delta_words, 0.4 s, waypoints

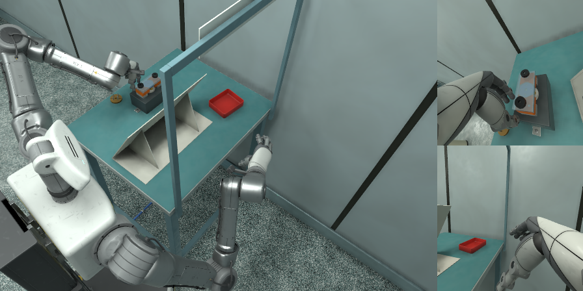R 165 1055 770, -21 70 68, 62 -45 65, 104, tips 9 -10 133, 25 112 135, 7 113 135, -11 113 131. L -309 1086 1130, 0 100 0, -4 0 -100, 36, tips 14 -25 134, 26 -77 135, 7 -77 135, -11 -44 71. Base. Camera 1220, 4 80 60, 100 -5 0

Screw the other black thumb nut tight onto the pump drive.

R left 1t500500500i500500500r500500500 L right 5 near 19 open 1t500500500i500500500m500500500r500500500 B500500500
